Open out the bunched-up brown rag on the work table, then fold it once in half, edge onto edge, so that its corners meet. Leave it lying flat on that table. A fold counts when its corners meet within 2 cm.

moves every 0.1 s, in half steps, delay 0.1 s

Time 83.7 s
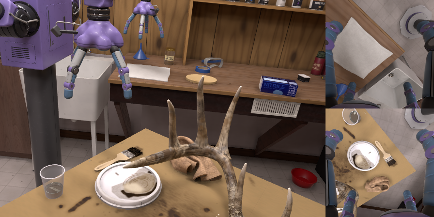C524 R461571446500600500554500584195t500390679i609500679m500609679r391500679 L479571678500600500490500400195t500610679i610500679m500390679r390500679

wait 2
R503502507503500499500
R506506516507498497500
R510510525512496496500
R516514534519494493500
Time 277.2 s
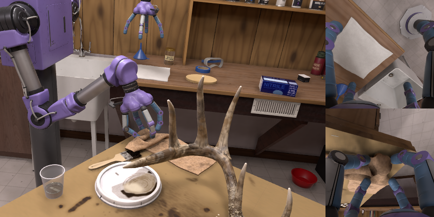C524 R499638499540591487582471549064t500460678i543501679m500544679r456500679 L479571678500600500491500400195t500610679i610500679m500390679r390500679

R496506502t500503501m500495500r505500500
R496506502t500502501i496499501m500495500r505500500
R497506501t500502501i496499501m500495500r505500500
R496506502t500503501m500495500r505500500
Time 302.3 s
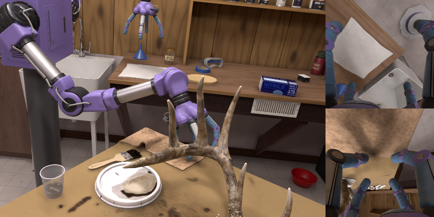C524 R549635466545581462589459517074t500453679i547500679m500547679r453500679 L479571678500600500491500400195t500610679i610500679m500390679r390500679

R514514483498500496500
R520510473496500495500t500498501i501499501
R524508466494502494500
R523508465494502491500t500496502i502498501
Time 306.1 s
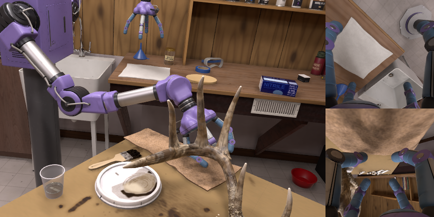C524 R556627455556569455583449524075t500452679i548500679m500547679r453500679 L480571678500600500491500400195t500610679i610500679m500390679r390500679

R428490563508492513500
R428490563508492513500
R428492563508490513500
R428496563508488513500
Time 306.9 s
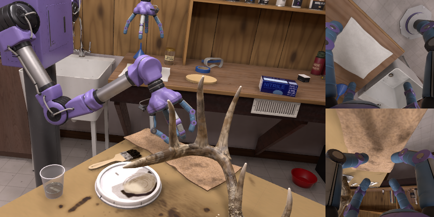C524 R525626482550582471585459533074t500453679i547500679m500547679r453500679 L479571678500600500491500400195t500610679i610500679m500390679r390500679

R428508563506484513500
R427508565506484513500
R428508563506484513500
R431508563507484512500
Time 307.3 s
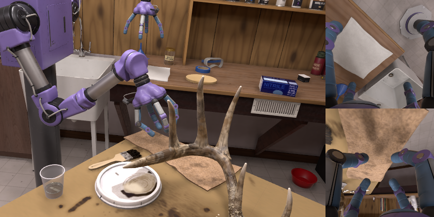C524 R509627496547586480584465542074t500453679i547500679m500547679r453500679 L479571678500600500491500400195t500610679i610500679m500390679r390500679

R437508557507484512500
R449508546505488510500
R464506534503492509500
R481504519
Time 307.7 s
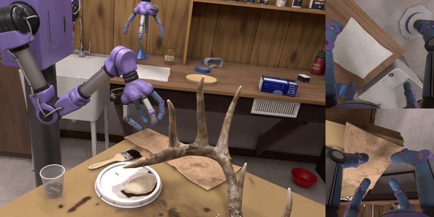C524 R498629506543589486582468548074t500453679i547500679m500547679r453500679 L479571678500600500491500400195t500610679i610500679m500390679r390500679

R494502506501498503500
hold
hold
R506506499502506501500
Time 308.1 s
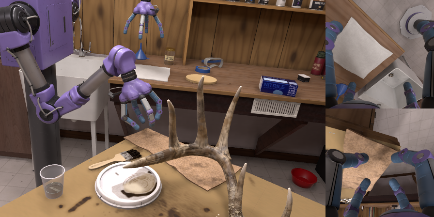C524 R497629507542590487582469549074t500453679i547500679m500547679r453500679 L479571678500600500491500400195t500610679i610500679m500390679r390500679

R509512497501512503500
R513514494502516504500
R513516494502518504500
R513516492501518503500
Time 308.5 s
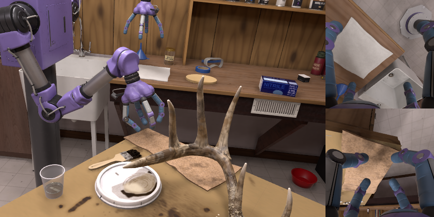C524 R499632505538591484587470539074t500453679i547500679m500547679r453500679 L479571678500600500491500400195t500610679i610500679m500390679r390500679

R513516494501516503500
R510520495501514503500
R508524495501512503500
R502522494
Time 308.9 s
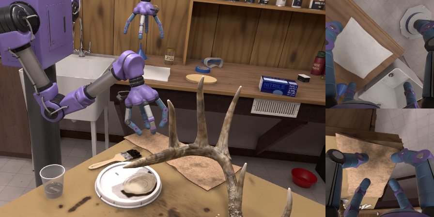C524 R502636504534592481591472530074t500453679i547500679m500547679r453500679 L479571678500600500491500400195t500610679i610500679m500390679r390500679

R495518492500500500500
R486512484500494500500
R481510478500490500500t500497501
R479510474500490500500t500495502i501497502
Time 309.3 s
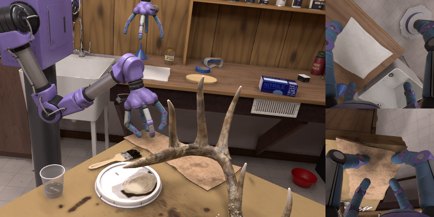C524 R500638502535592482591472532070t500458677i546502678m500547679r453500679 L479571678500600500491500400195t500610679i610500679m500390679r390500679

R481508478500492500500t500494502
R488508485t500493502i502496502
Rt500492502i503496501
R498508496497498501500t500491502i504495501
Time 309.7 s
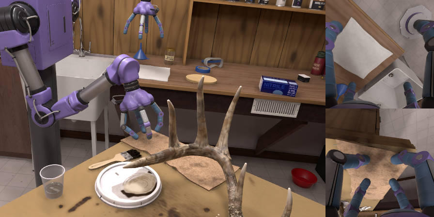C524 R497638499535592484590472535070t500457678i544502678m500547679r453500679 L479571678500600500491500400195t500610679i610500679m500390679r390500679

Rt500491503
Rt500491503i505495502
Rt500491503i505495502
Rt500491503
Rt500493502i503496501m500499500r501500500
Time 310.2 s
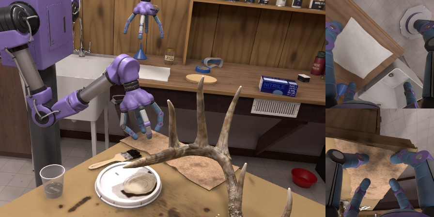C524 R497637499535592483589472535073t500454678i545500679m500547679r453500679 L479571678500600500491500400195t500610679i610500679m500390679r390500679

R497512498t500502501i496499500m500495500r505500500
R495514497t500504500
R492514497i496500500m500495500r505500500
R494512498t500503501i496499501m500495500r505500500
R495510497t500502501i497498501m500495500r505500500
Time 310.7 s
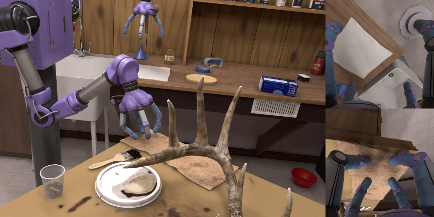C524 R496638499535592483590473535060t500461677i539502678m500541679r459500679 L479571678500600500491500400195t500610679i610500679m500390679r390500679

R495510497t500502501i497498501m500495500r505500500
R496510500t500502501i497498501m500495500r505500500
R496510500t500502501i497498501m500495500r505500500
R494510498t500502502i497498501m500495500r505500500
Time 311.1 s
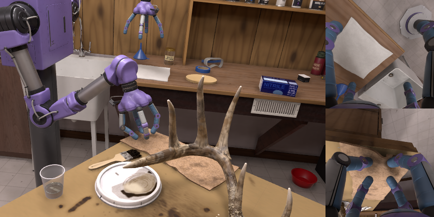C524 R495639498535592483589473535049t500467677i533502678m500535679r465500679 L479571678500600500491500400195t500610679i610500679m500390679r390500679

R494510498t500502502i497498501m500495500r505500500
R496510500t500502502i497498501m500495500r505500500
R497510498t500502501i497498501m500495500r505500500
R495510497t500502501i497498501m500495500r505500500
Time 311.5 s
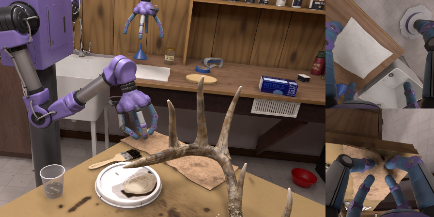C524 R494639498535592483589473535037t500473678i527502678m500530679r470500679 L479571678500600500491500400195t500610679i610500679m500390679r390500679

R494510498t500502501i497498501m500495500r505500500
R496510500t500502502i497498501m500495500r505500500
R496510500t500501502i497498501m500495500r505500500
R495510497t500502502i497498501m500495500r505500500
